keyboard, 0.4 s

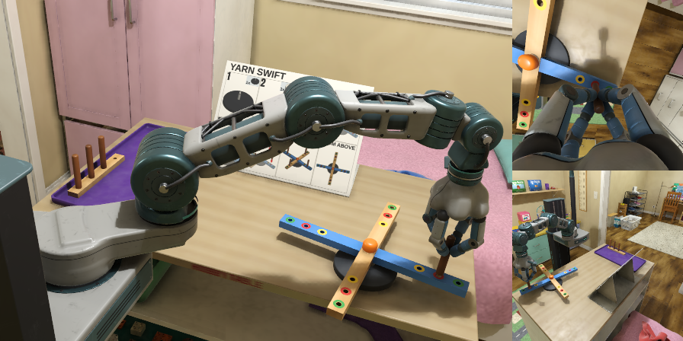R 429 634 817, 9 100 2, 63 -5 -77, 10, tips 0 -14 157, 14 0 157, 0 15 157, -15 0 157. Base. Camera 773, 4 51 86, 100 -7 0

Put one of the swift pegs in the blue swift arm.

> f3 w1 x10 ring -1 -1 1
